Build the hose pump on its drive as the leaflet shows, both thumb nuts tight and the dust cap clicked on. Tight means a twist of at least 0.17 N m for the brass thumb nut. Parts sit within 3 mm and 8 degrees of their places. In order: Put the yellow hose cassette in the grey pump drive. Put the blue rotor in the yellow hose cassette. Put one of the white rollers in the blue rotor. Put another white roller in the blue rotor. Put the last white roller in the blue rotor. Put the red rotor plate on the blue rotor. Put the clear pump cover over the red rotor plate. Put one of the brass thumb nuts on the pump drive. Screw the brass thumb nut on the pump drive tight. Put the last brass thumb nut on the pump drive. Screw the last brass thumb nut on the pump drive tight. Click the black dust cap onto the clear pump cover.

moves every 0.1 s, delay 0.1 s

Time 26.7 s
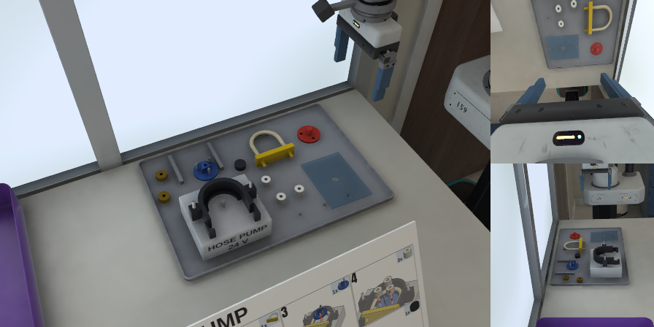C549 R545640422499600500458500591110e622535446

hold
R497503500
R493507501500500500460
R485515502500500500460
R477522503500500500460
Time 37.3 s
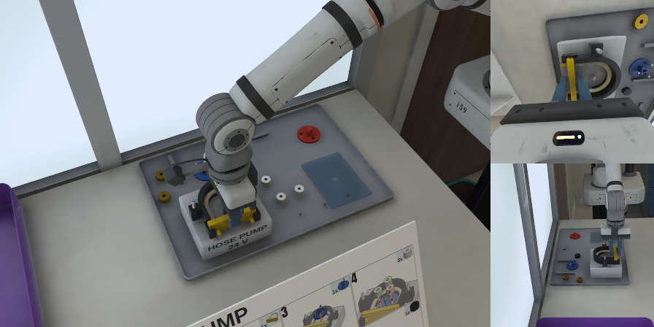C549 R489681376500600499459500591020e565584414

R488478528500489500500
R483488542500485500500
R478501554500481500500
R477509559501479500500
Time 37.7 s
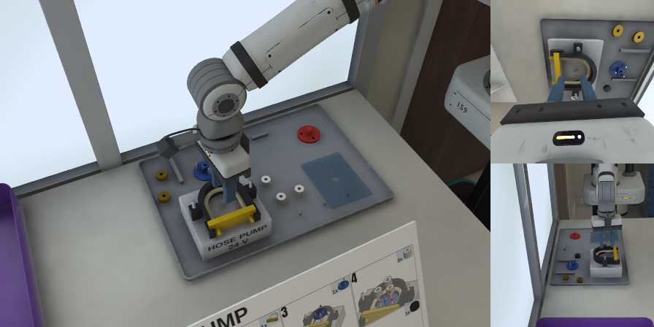C549 R485673386499600499446500584036e564580420

R477517557501478500500
R480521551500478500500
R485525538500480500500
R491526526500483501500
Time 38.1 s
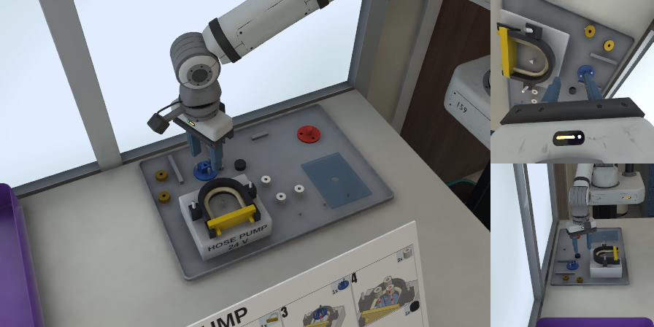C549 R476678408500600499423500564046e558584430

R495523513501488501500
R498517506501493501500
R500509501500497500500
R500503499500499500500
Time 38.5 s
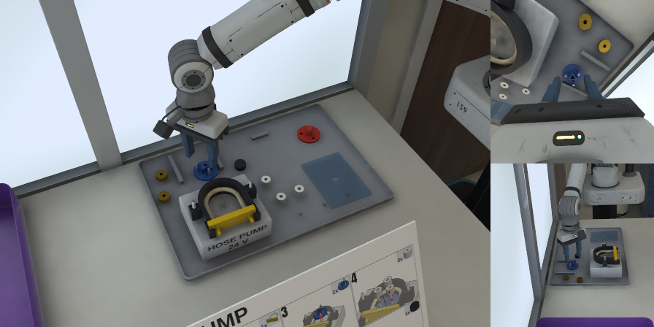C549 R473688416499600500413500549046e555590434

hold
hold
R501499500
hold
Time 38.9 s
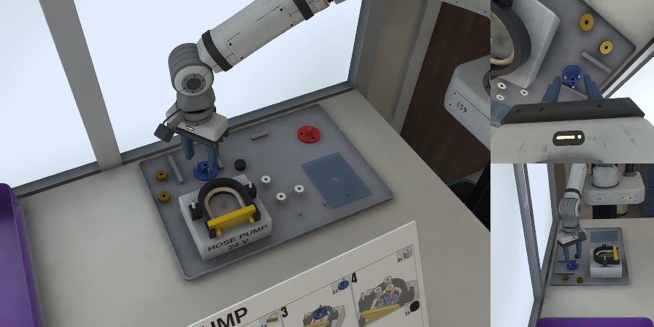C549 R473689416500600500412500548046e554590433

R500503500
R500510500
R500514500
R501513500
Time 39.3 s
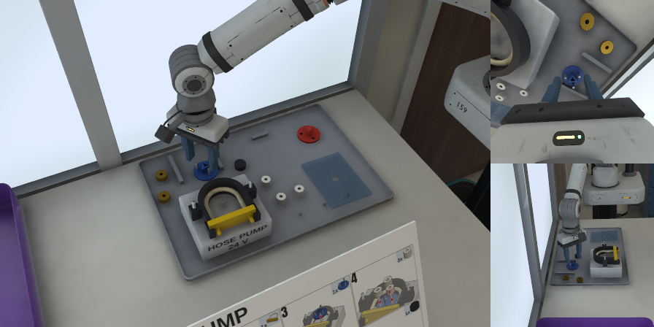C549 R473690416499600500412500548046e554591433

R501509500
hold
hold
hold
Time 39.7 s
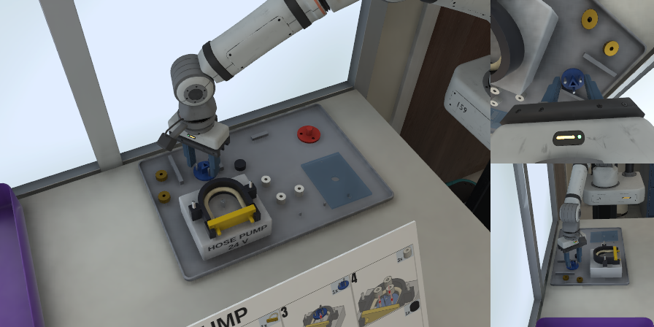C549 R473694416500600500412500548046e553593433

hold
hold
R500500500500500500479
hold
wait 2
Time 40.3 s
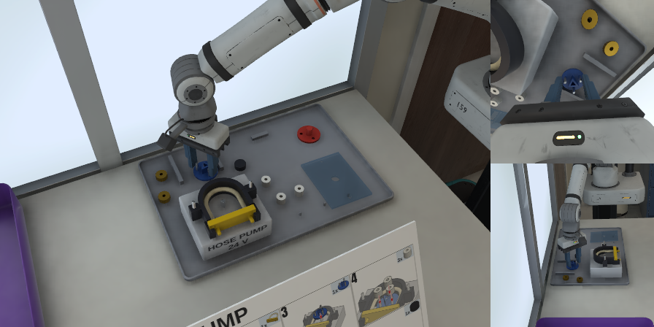C549 R473694416500600500412500548035e553593433

hold
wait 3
R500492501
R500483500500501500500
R500471497500508500500
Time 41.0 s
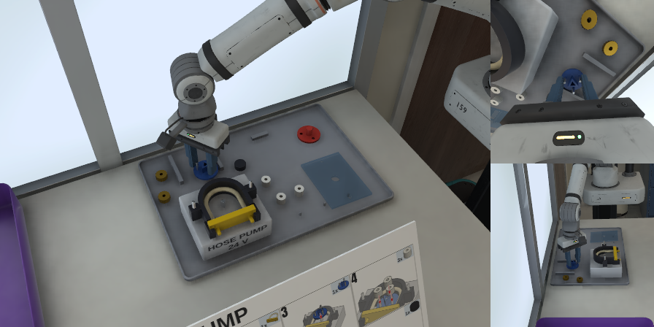C549 R473692416499600500412500548034e553592433

R502465492500516500500
R506459482500527500500
R511460471500535500500
R514466459500542500500
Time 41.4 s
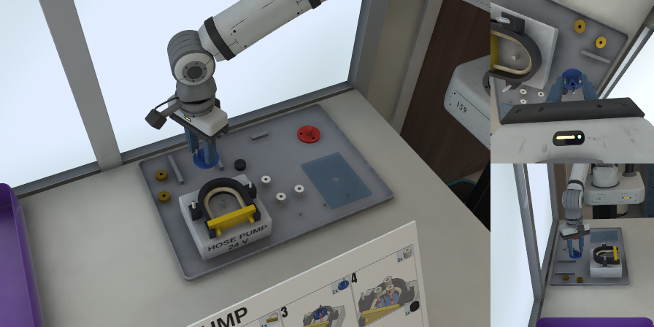C549 R474678411499600500429499571034e557586432

R515476452500544500500
R515487454500544499500
R513495460499540499500
R510505472499532500500
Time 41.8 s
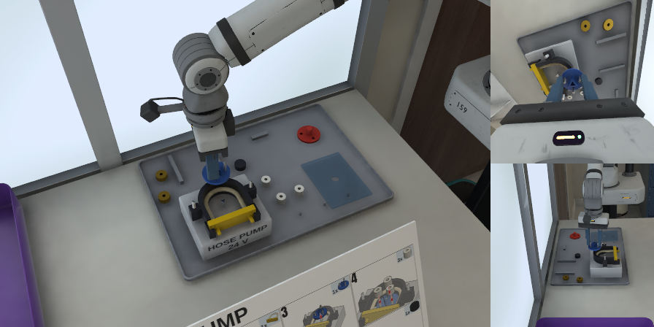C549 R480669392500600501482499598034e562581424

R506513482500523500500
R503517492500512500500
R501516497
R501509500
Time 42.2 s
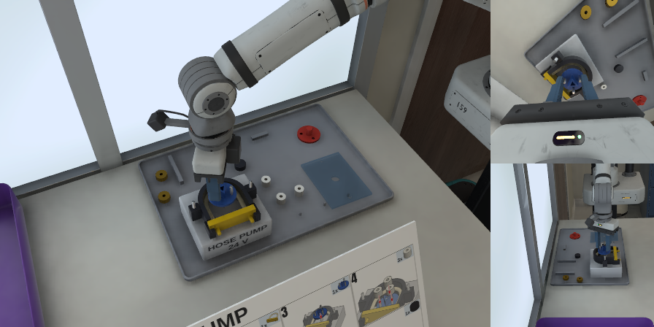C549 R482674386500600501510499600034e563583419

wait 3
R500500500
hold
R500502499500501500500
R500503499
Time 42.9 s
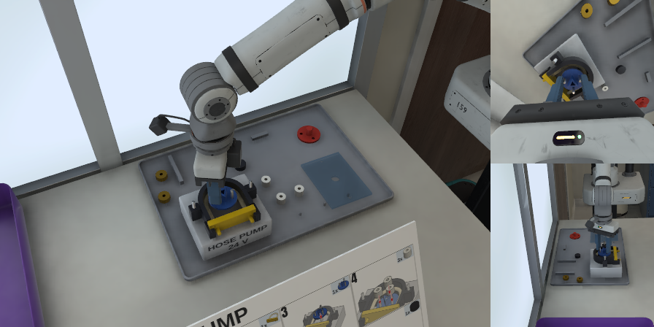C549 R482676386500600500510500600034e562584419

R500503500
R500502500
R500502500
R500502500
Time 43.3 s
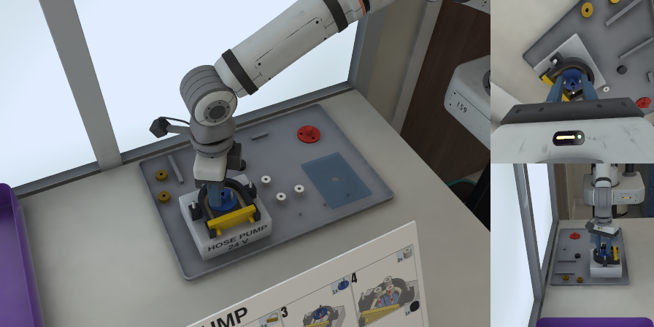C549 R482677386500600500510500599034e562584419

R500502500
R500503500
R500505500
R500506500
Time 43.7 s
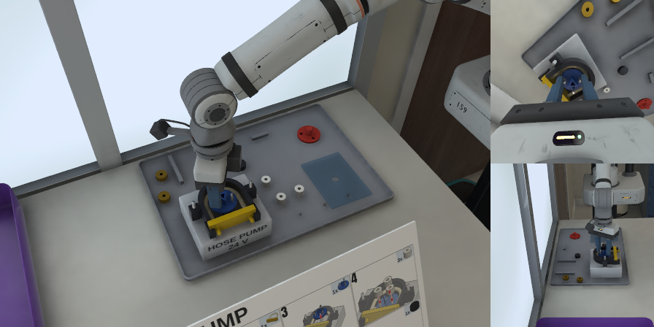C549 R482679386500600501510500599034e562585419

R500506500
R500505500
R501505500
R501504500
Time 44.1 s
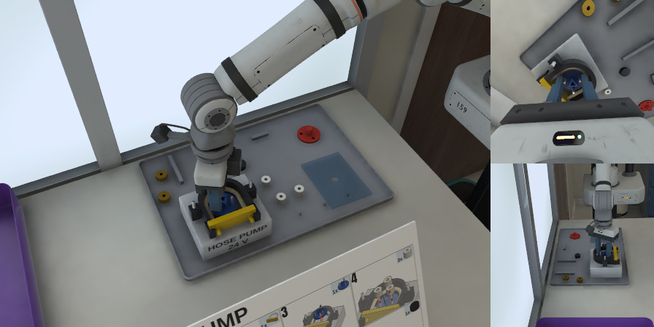C549 R482681386500600500510500599034e561586419

hold
hold
R500500499500500500515
R500500499500500500507
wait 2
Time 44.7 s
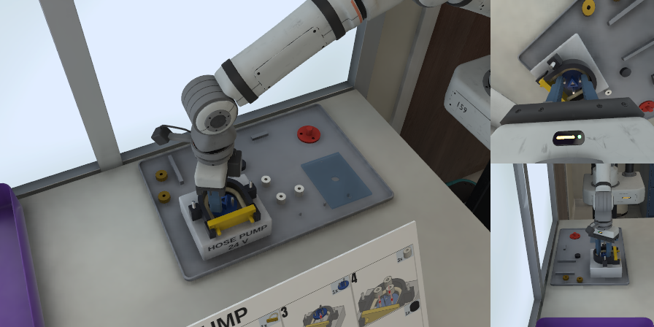C549 R482682386500600501510500599037e561586418

hold
R500500501
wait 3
R500491500
R502482500500500500489
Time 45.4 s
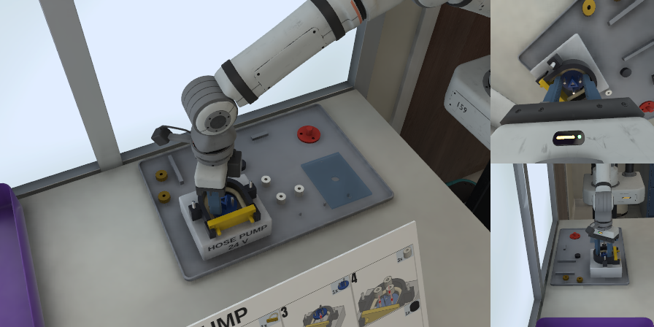C549 R482682386500600500510500599041e561586418

R511474504500499500500
R523474509
R539482516500498500500
R552495521500498500500
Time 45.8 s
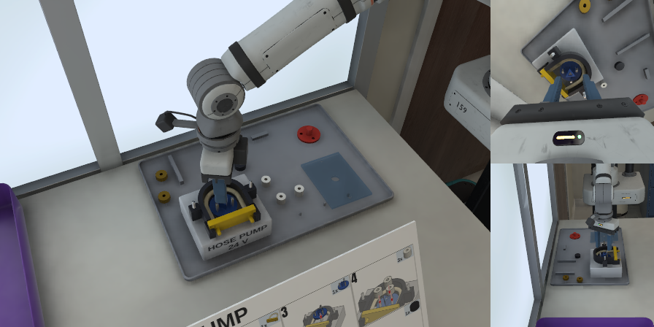C549 R486674387499600500509500600041e566578420

R556513522500498500500
R552527519500498499500
R537536513500497499500
R521536508
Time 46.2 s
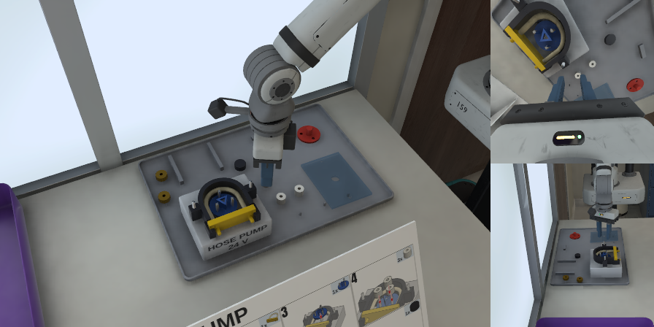C549 R507677395499600500507500600030e576563425

R509530504
R502521502
R500511500500499500500
hold
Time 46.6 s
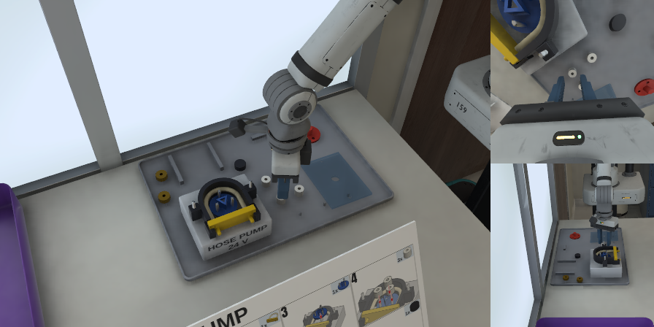C549 R513689398499600500505500600030e574566424

hold
hold
hold
R500506500
R500512501
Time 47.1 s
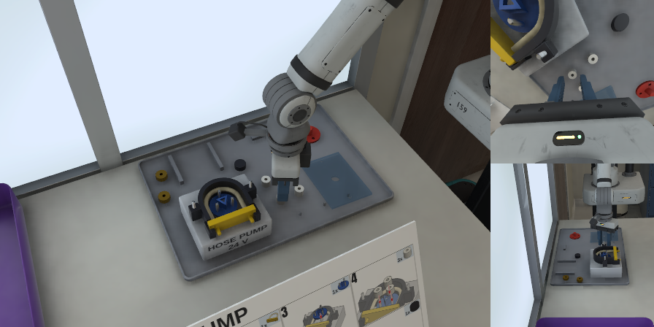C549 R513691398499600500504500600030e574567423

R500514501
R500511500
hold
R500502500
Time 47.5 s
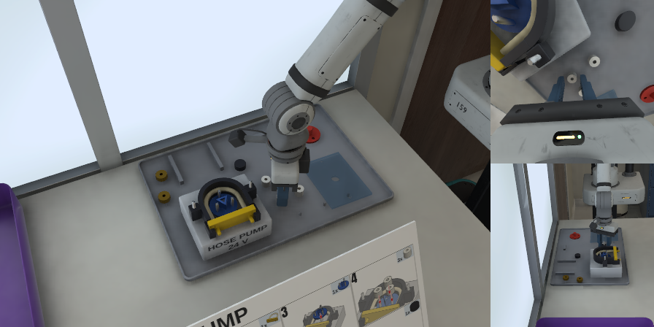C549 R513695398499600500504500600030e572569423

R500500500
hold
R500500500500500500483
hold
hold
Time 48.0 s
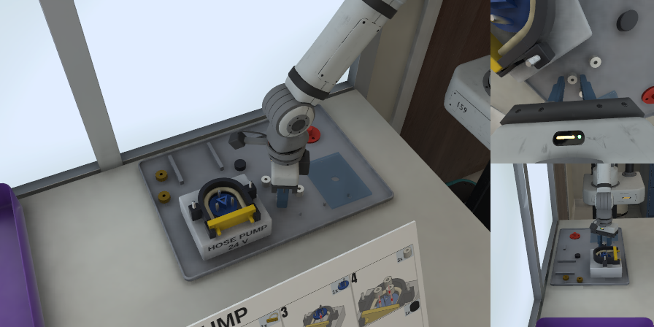C549 R513696398499600500504500600025e571570422

hold
hold
hold
R500499500500500500494
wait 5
R501493500
R501485500
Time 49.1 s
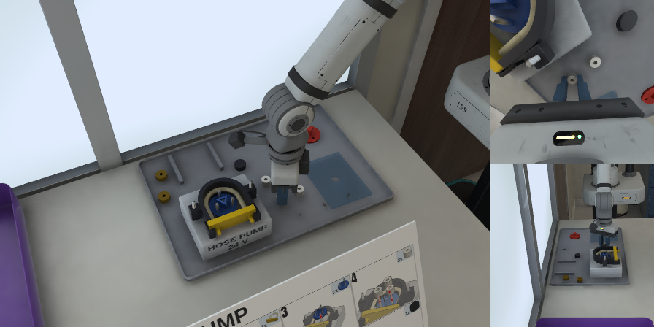C549 R513696398499600500504500600018e571569423

R500473500
R497464499500501500500
R491453495
R483449491500502499500
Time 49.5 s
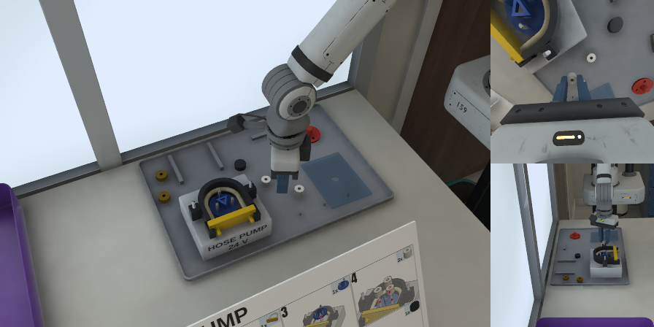C549 R512684397499600500505500600018e576564424

R472455486
R462467481501502500500
R458482479501502500500
R461495480500502500500
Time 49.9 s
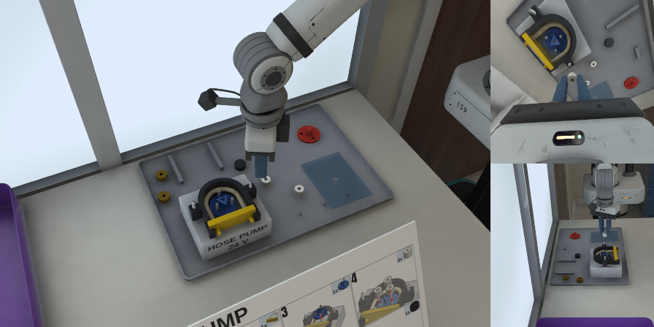C549 R500667391500600501507499600018e576564424

R471510486
R482520491499501501500
R492522495500501501500
R498517498
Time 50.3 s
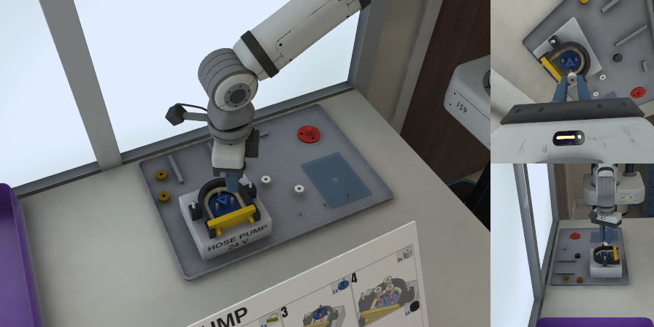C549 R489671386500600500509500600018e568575420

hold
R500502500
hold
hold
hold
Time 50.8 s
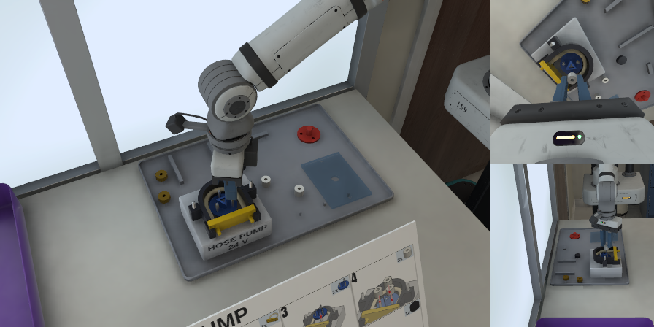C549 R489675385499600501509499600018e567577419

R501501500
R501503500
R500504500
R500504500
R500503500
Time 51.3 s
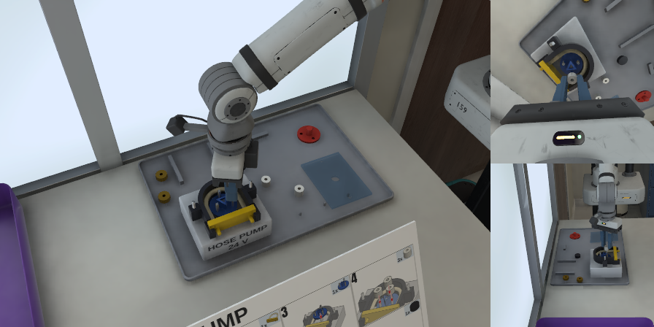C549 R489676385499600501509499600018e566578419

R500503500
R500504500
R500505500
R500506500
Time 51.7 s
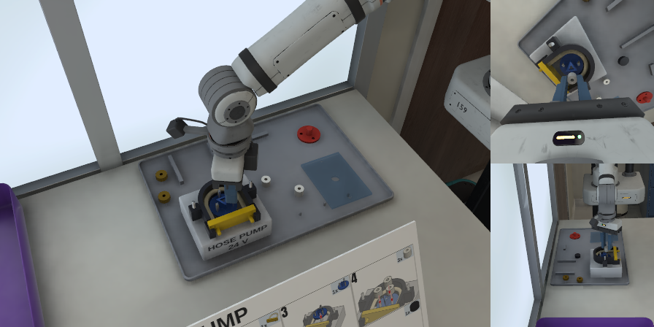C549 R489677385499600501509499600018e566578419

R500506500
R500506500
R500505500
R501505500
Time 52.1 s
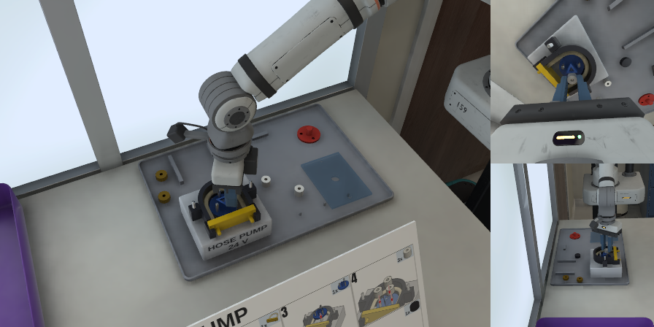C549 R489680385499600501509499600018e565580418

R501505500
hold
hold
hold
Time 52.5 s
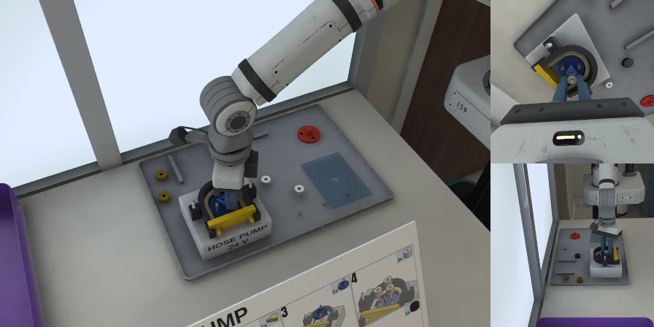C549 R489682385499600501509499600018e565580418

R500500500500500500515
R500500500500500500509
hold
hold
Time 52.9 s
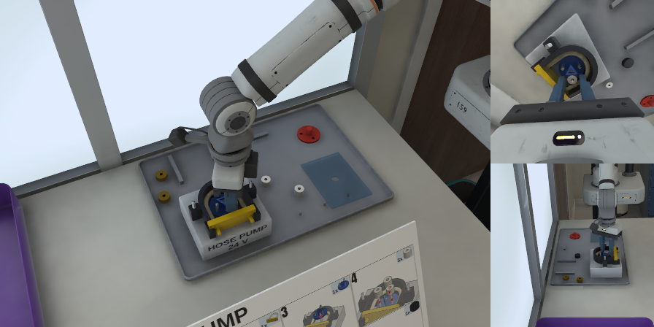C549 R489682385499600501509499600027e565580418

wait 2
R500493501
R501485501
R503476505500497500500
R508471512500493500503
R516474525500489500500
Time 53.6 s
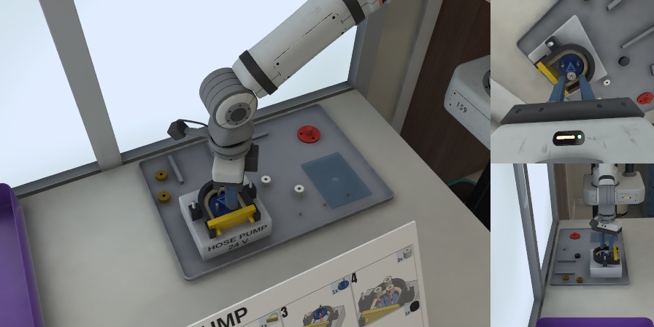C549 R489677386499600501508499600027e566578419

R524481536500485500500
R528496540500482500500
R527510539500481500500
R521527530500481499500
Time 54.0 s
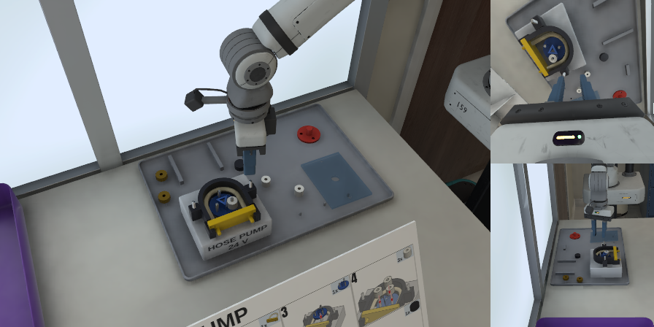C549 R498669398499600500488500599030e574565427

R515537522500481499500
R508539512500483499500
R504534506501486500500
R501525502501490500500
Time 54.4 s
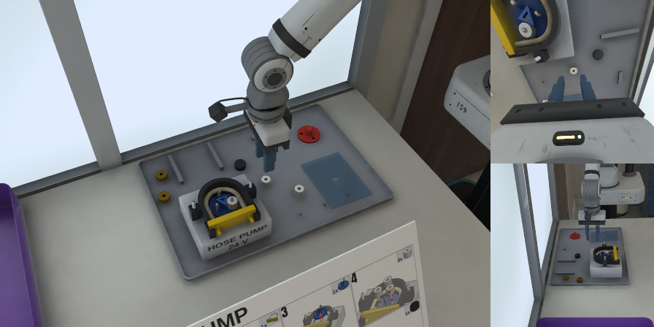C549 R505683408500600500463500593030e573565430

R501517500500494500500
R500508500
hold
hold
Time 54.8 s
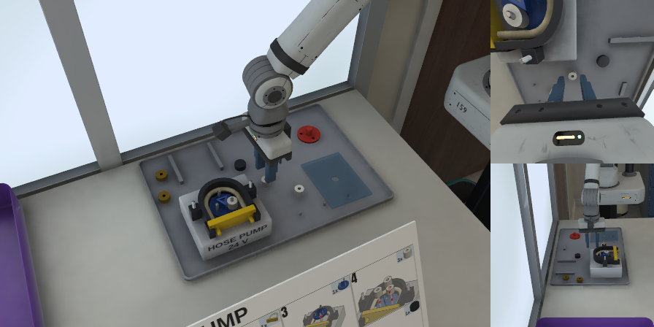C549 R505690408500600500454500589030e570569429

hold
R500506500
R500513500
R501515500
R501511500
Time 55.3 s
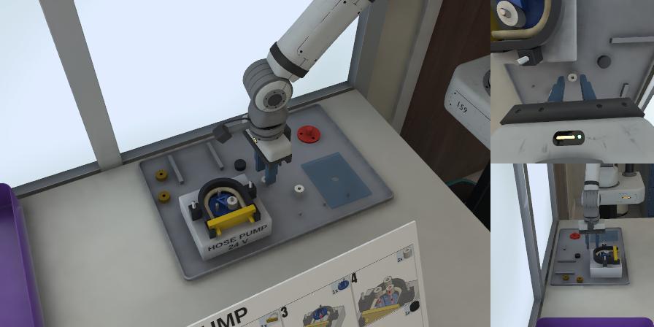C549 R505693408500600500454500589030e569570429

R501506500
R500502500
hold
hold
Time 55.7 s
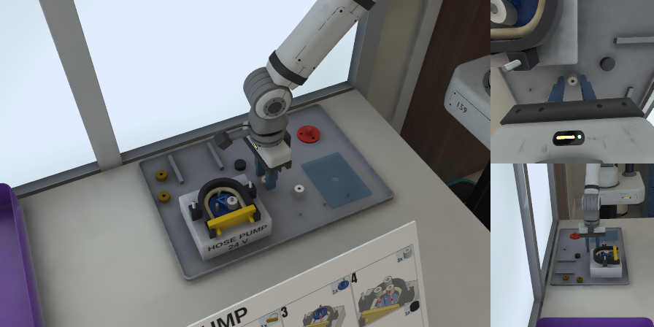C549 R505696408500600500454500589030e567572429

R500499500500500500483
hold
hold
hold
hold
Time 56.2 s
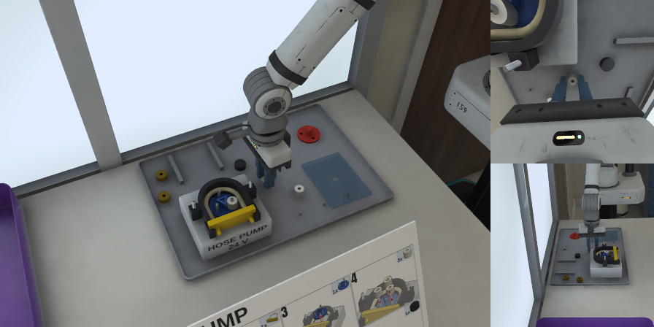C549 R505696408500600500454500589018e567572429

hold
hold
R500500500500500500494
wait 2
R500493501
R500485500
R499473499500497501500
R497465496500494500500
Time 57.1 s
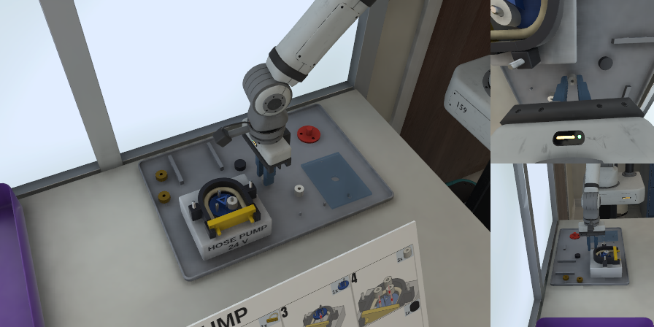C549 R505693409500600500454500589017e569570429

R491456490500491500500
R484454481500488500500
R474461470500485500500
R466473461500484500500
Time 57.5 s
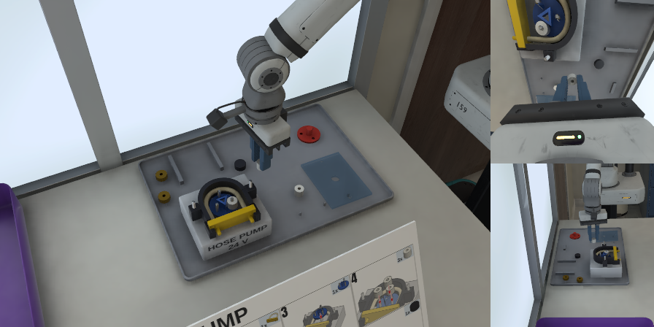C549 R502677404499600500443500582017e574565429

R463487458500484500500
R465496460500484500500
R471505467500486500500
R478511475500489500500
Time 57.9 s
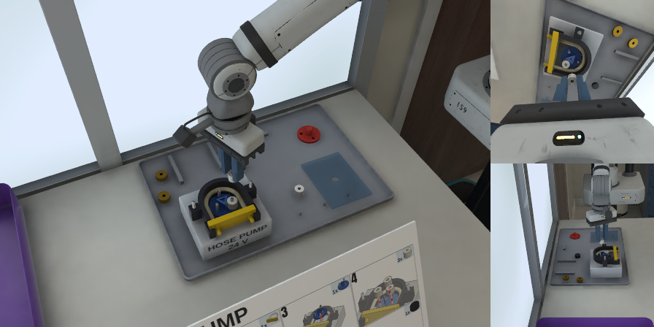C549 R488669389500600500426500568017e567575421

R488514486500494501500
R496513495499497501500
R500508500
hold
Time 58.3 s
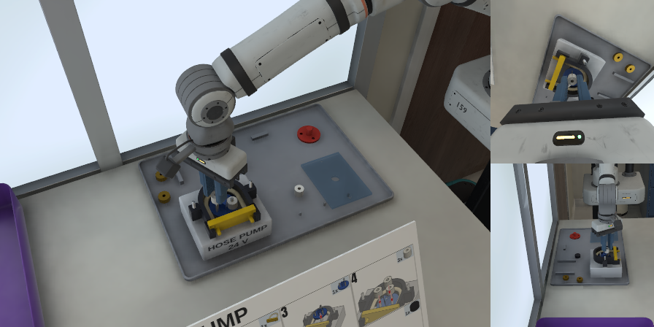C549 R482674382500600500419500559017e562585417

hold
hold
hold
R500501500
R500502500
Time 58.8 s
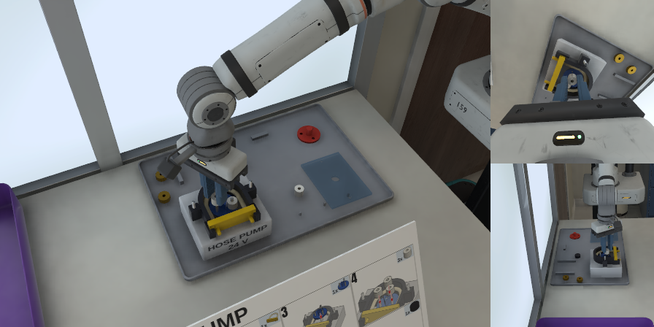C549 R482675382499600499419500559017e562585417

R500503500
R500503500
R500503500
R500503500
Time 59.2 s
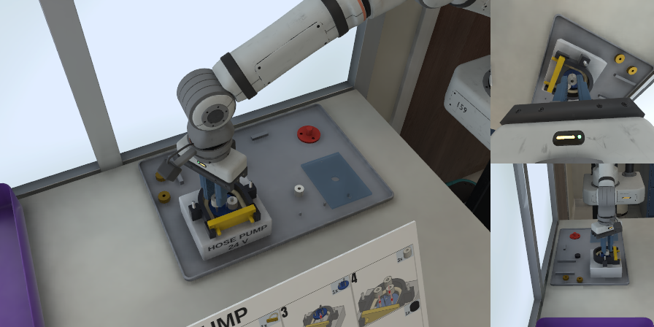C549 R482676382499600500419500559017e562586417

R501504501
R501505501
R500506500
R500506500
